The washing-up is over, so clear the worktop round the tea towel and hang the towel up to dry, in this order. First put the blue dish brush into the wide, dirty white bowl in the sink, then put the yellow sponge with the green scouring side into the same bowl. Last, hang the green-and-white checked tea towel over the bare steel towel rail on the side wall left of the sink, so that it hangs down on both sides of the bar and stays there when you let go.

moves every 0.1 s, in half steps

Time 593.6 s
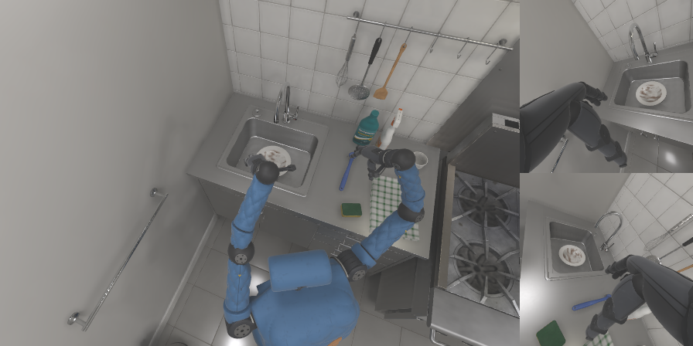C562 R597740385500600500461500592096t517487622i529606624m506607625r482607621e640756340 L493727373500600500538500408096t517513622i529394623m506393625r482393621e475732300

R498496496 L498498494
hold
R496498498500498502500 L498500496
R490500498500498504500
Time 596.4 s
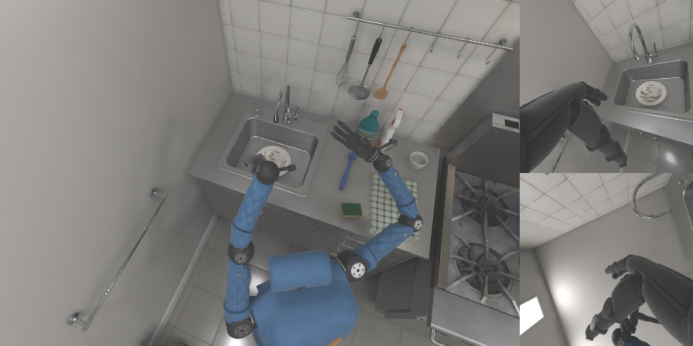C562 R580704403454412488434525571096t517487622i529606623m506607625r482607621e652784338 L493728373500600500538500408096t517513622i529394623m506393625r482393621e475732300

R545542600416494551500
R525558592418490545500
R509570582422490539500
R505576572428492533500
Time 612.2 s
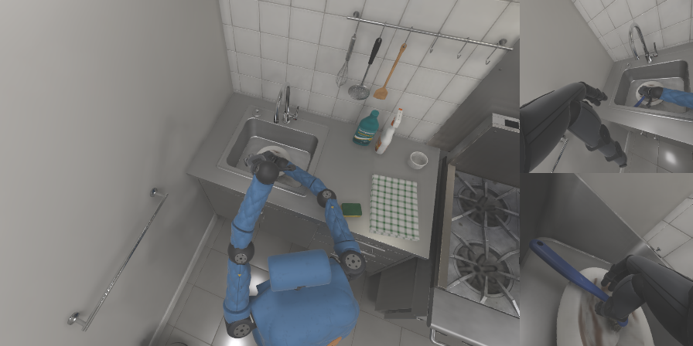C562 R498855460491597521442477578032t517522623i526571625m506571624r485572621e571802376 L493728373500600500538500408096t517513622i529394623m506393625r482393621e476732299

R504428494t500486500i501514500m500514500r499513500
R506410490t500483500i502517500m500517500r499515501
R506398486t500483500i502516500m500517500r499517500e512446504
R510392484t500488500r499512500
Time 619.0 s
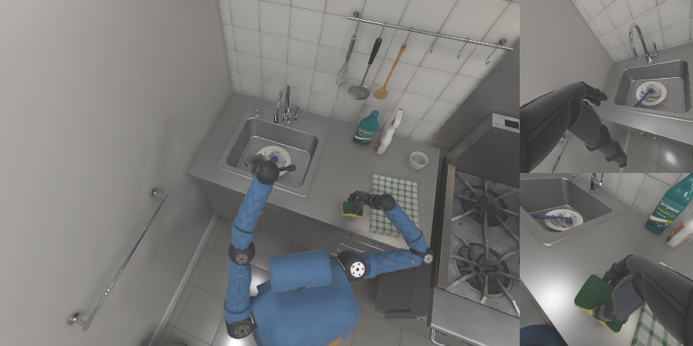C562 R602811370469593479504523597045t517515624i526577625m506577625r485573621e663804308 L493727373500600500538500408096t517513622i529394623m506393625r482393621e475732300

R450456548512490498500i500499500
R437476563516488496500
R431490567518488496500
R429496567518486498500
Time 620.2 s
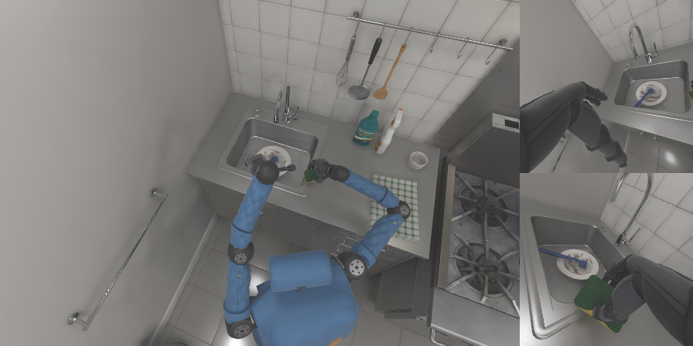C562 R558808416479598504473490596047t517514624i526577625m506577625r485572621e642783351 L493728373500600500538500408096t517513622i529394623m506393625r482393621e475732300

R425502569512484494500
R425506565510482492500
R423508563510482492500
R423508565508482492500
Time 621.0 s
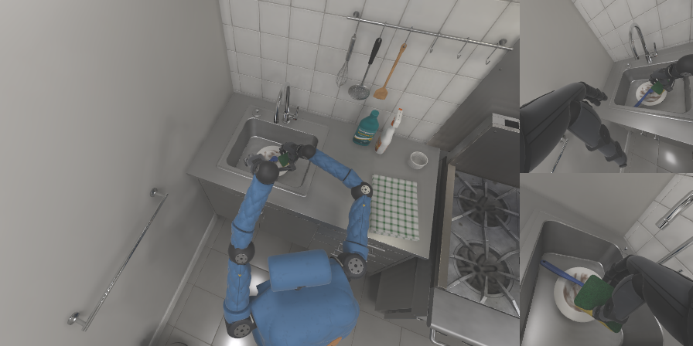C562 R524813446491599506445490583047t517514624i526577625m506577625r485572621e606779373 L493728373500600500538500408096t517513622i529394623m506393625r482393621e476732299

R436510549502484490500e390508521
R454506534502488492500
R472502520504492496500
R490498508
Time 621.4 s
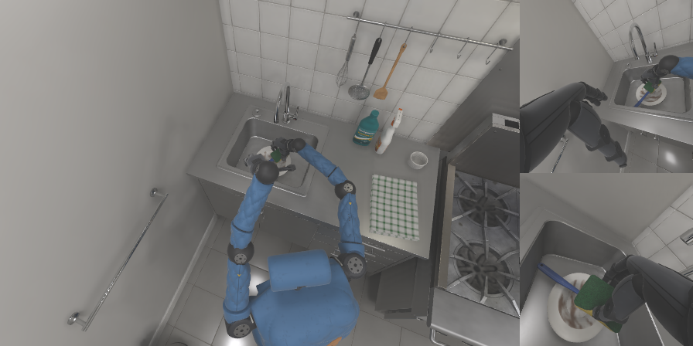C562 R516814453495600506438492578047t517514624i526577625m506577625r485572621e588780376 L493728373500600500538500408096t517513622i529394623m506393625r482393621e475732299

R498498500
hold
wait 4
R502496496
hold
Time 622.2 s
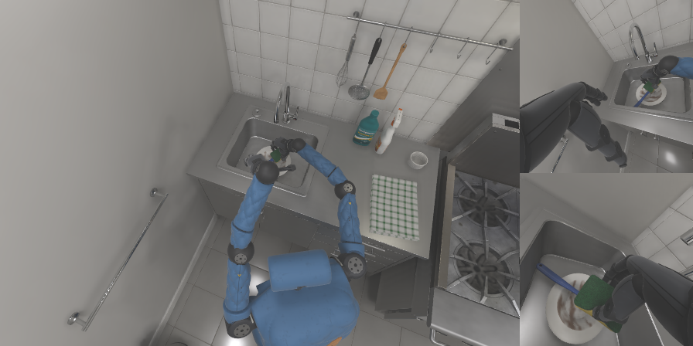C562 R516815453495600507438491578047t517514624i526577625m506577625r485572621e588780376 L493728373500600500538500408096t517513622i529394623m506393625r482393621e475732299

hold
hold
R498508498498500500500
R496526500496500504500
R492552506494502508500
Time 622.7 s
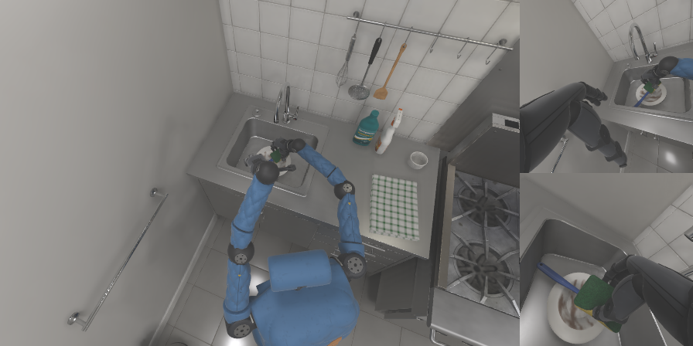C562 R515817453493600506438492578047t517514624i526577625m506577625r485572621e587782376 L493727373500600500538500408096t517513622i529394623m506393625r482393621e475732299

R492572510492504510500
R488586512490504510500
R488588512490504512500
R490582510492502510500
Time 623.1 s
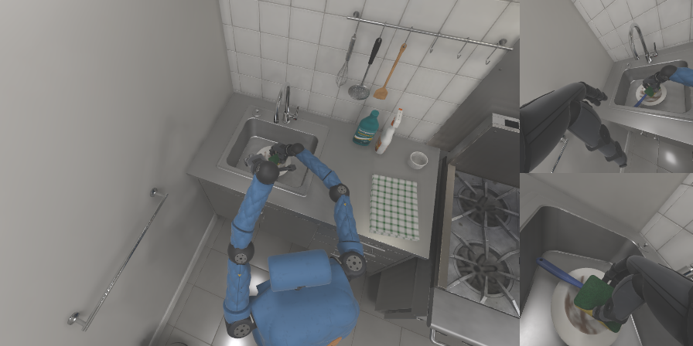C562 R513836456485599498441493580047t517514624i526577625m506577625r485572621e583793377 L493728373500600500538500408096t517513622i529394623m506393625r482393621e475732299

R494570506494502506500
R496554500496502504500
R498542496
R500532496
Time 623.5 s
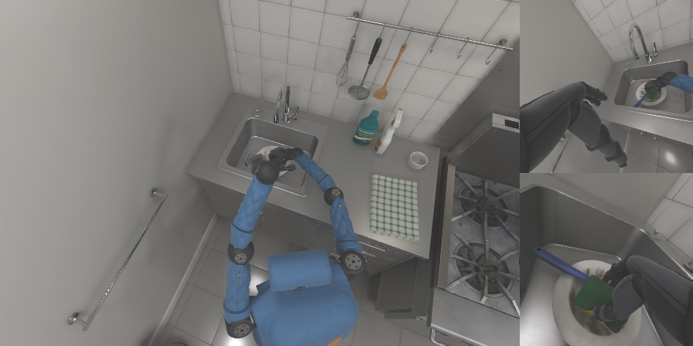C562 R512849458482598495442493581047t517514624i526577625m506577625r485572621e579801377 L493727373500600500538500408096t517513622i529394623m506393625r482393621e475732299

R500524496e488510498
R500510496t499500500i500502500m500503500r500503500e490502500
Rt499494500i501509500m500509500r499512500e490502498
Rt499490500i501513500m500513500r498517500
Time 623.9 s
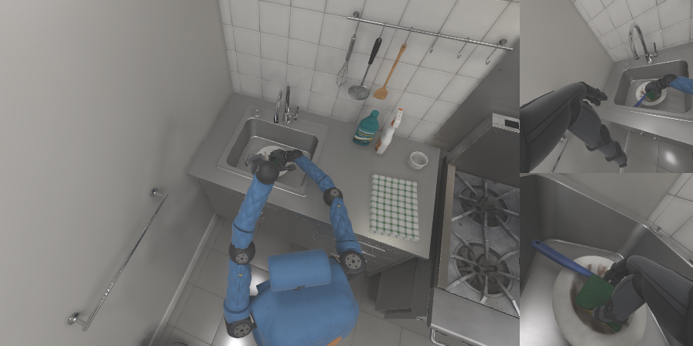C562 R512853458482598495442493581053t517511624i527580625m506580625r485577622e578802377 L493727373500600500538500408096t517513622i529394623m506393625r482393621e476732299

Rt500491499i501511499m500512499r499515499
Rt500493499r499510499
Rt500497500m500503500r500503499
R500496494
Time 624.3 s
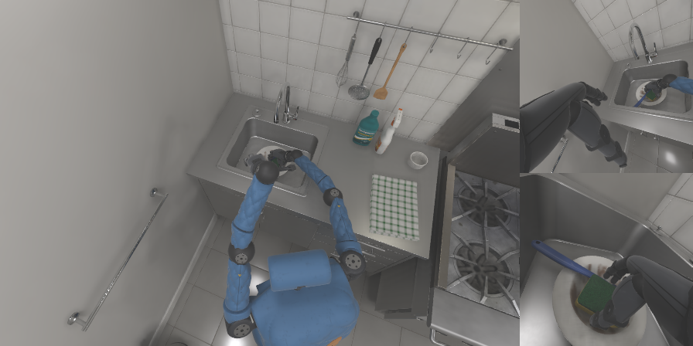C562 R512853458482598495442493581073t516501624i528591624m506592624r483592621e578802377 L493728373500600500538500408096t517513622i529394623m506393625r482393621e476732299

Rt500501500m500499500r500499500
Rm500499500
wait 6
R498494494
hold
hold
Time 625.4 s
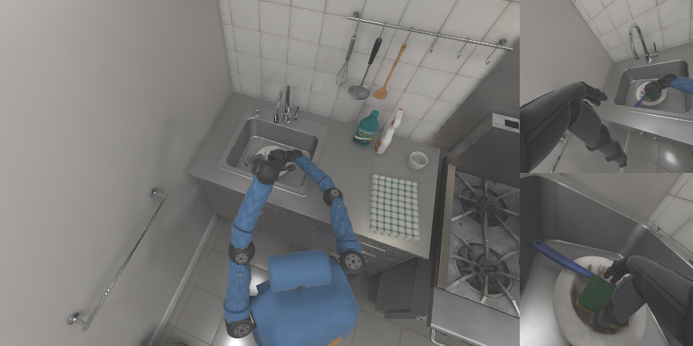C562 R512853458482598495442493581072t517503624i528591624m506591625r483591621e578801377 L493727373500600500538500408096t517513622i529394623m506393625r482393621e476732299

hold
R500484494
R500468494
R502446494
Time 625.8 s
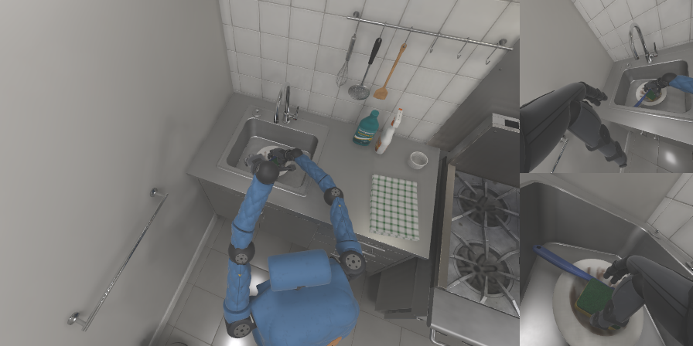C562 R512849458482598495442493581072t517503624i528591624m506591625r483591621e579800377 L493728373500600500538500408096t517513622i529394623m506393625r482393621e476732299

R504430492
R508410490
R512400486
R518396482e522448496
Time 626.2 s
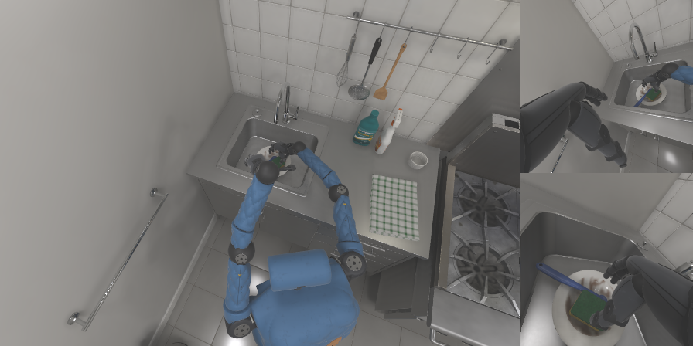C562 R514829456482598496442493581072t517503624i528591624m506591625r483591621e583792377 L493727373500600500538500408096t517513622i529394623m506393625r482393621e476732299

R526400476502502500500t500503500i500496500m500497500r500497500
R542416462502508500500t500505500i499494500m500495500r501494500
R558438448502512502500t500505500m500495500
R569458437504516504500m500499500
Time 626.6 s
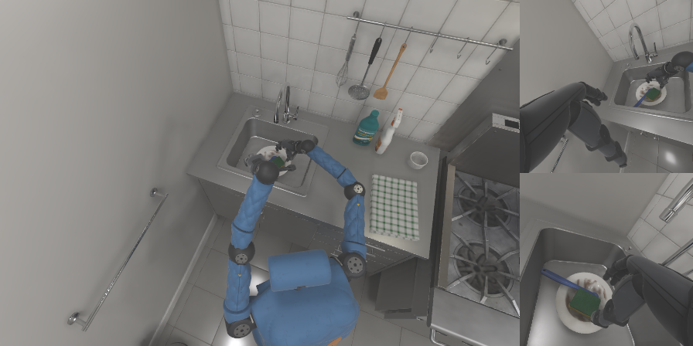C562 R524813448481598499448490585062t517507624i527586624m506586625r484586621e599782375 L493727373500600500538500408096t517513622i529394623m506393625r482393621e476732299

R575472429504518502500t500507500i500495500m500498500
R577478427504518502500t500501500i500499500m500499500e600492463
R577480429504518502500e596496455
R579484431504518502500e586502453
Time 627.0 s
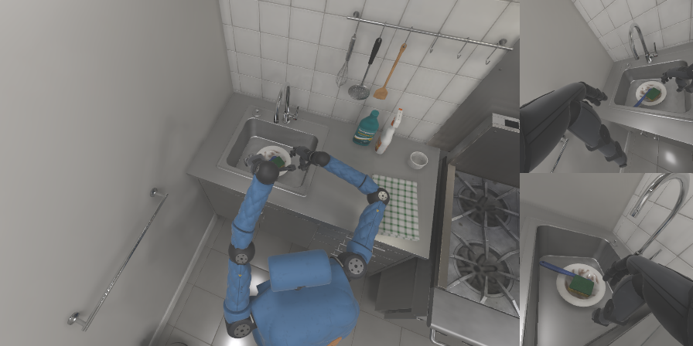C562 R541809433479598506461486591059t517509624i527584624m506586625r484585621e623781366 L493727373500600500538500408096t517513622i529394623m506393625r482393621e476732299

R581488433502518500500e578506451
R583488435500516498500
R585490437498516498500
R587492439498516498500
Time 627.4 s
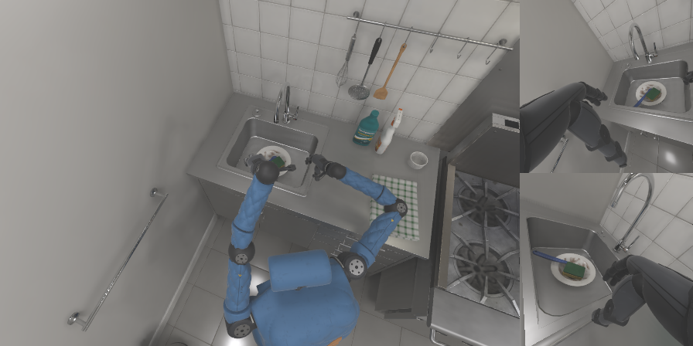C562 R560807419480598510473485595060t517509624i527584624m506586625r484585621e640783354 L493728373500600500538500408096t517513622i529394623m506393625r482393621e476732300

R590494443496516496500
R590496445496514496500
R590498447494514496500
R592498449494514494500
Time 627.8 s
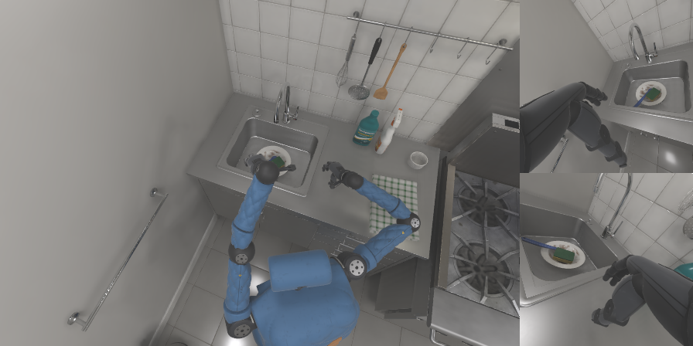C562 R580807408484598510484488598060t517509624i527584624m506586625r484585621e652788339 L493727373500600500538500408096t517513622i529394623m506393625r482393621e476732300

R592498449494512494500
R592498449494512494500
R592500449494514494500
R592500451494514494500e525532438
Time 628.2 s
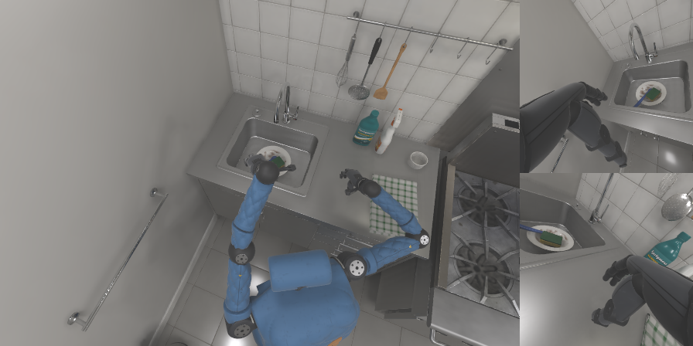C562 R600808397488599507494492599060t517509624i527584624m506586625r484585621e660795324 L493727373500600500538500408096t517513622i529394623m506393625r482393621e476732300

R592498451494514494500e517536438
R592498449494514494500e511536440
R590498449494512494500e511534440
R590498449494512496500e507530440
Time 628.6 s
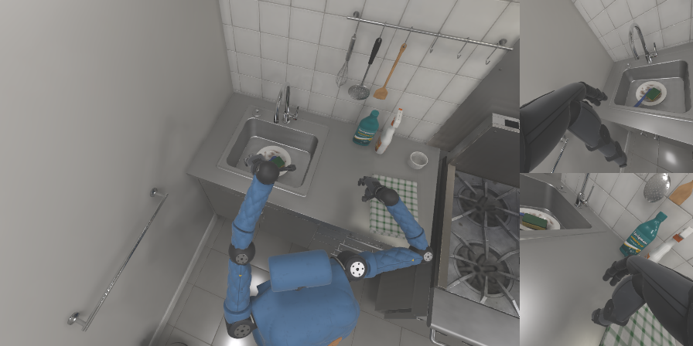C562 R620808386492600505503496600060t517509624i527584624m506586625r484585621e663803310 L493727373500600500539500408096t517513622i529394623m506393625r482393621e476732300

R592498449494514496500e504528444
R592498449494514494500e502526448
R592498449496514494500e498522452
R592498451496514494500e498520450
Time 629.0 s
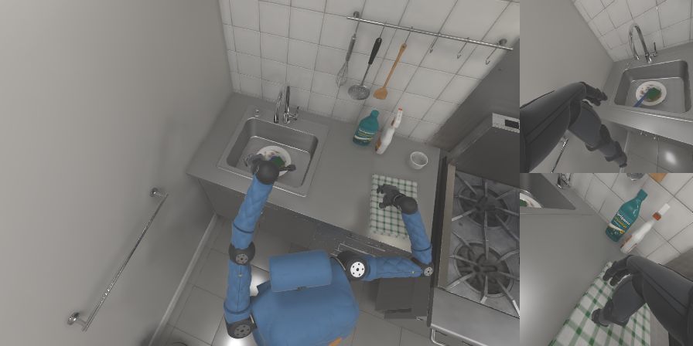C562 R641808375496600502514499599060t517509624i527584624m506586625r484585621e663809297 L493728373500600500538500408096t517513622i529394623m506393625r482393621e476732300

R590498451496514494500e496516456
R584500451494514494500e500496446
R576500457496512496500e498488450
R556496468496508496500
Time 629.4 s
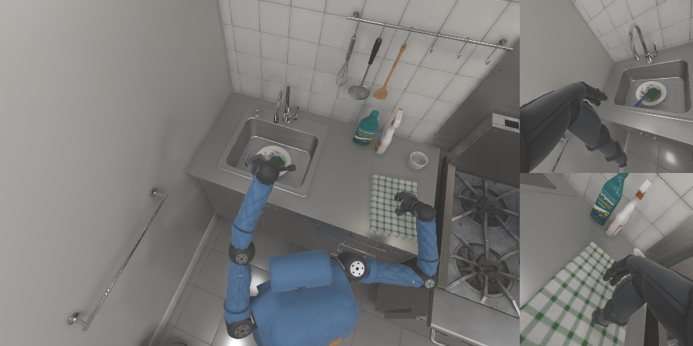C562 R658809366499600499523501597060t517509624i527584624m506586625r484585621e663810285 L493727373500600500538500408096t517513622i529394623m506393625r482393621e475732300

R534496480498506498500
R516498490
hold
R500496496500500498500
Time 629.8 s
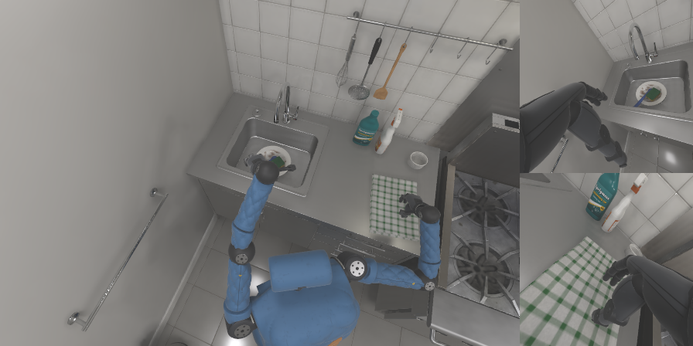C562 R662809364499600498525502597060t517509624i527584624m506586625r484585621e662810283 L493728373500600500538500408096t517513622i529394623m506393625r482393621e475732300

hold
R498498498
R498510498
R500524496
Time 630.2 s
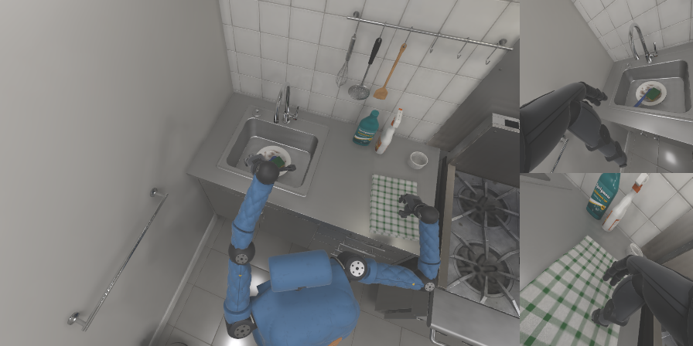C562 R662811364500600498525502597060t517509624i527584624m506586625r484585621e662811282 L493728373500600500538500408096t517513622i529394623m506393625r482393621e475732300

R502540494
R502554494e488528476
R502548496
R502534498
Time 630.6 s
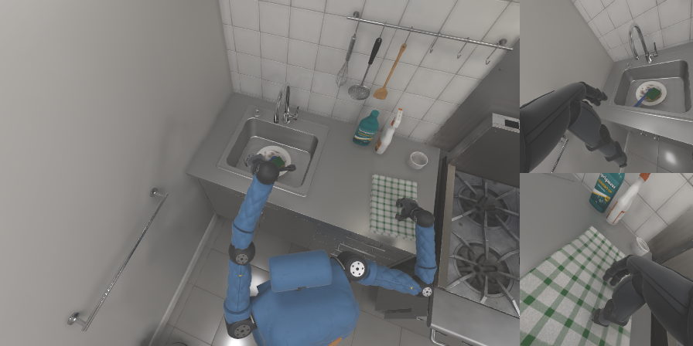C562 R662821364500600498525502597060t517509624i527584624m506586625r484585621e660815277 L493728373500600500538500408096t517513622i529394623m506393625r482393621e476732300

R500522496
R498514496
R498506498
hold
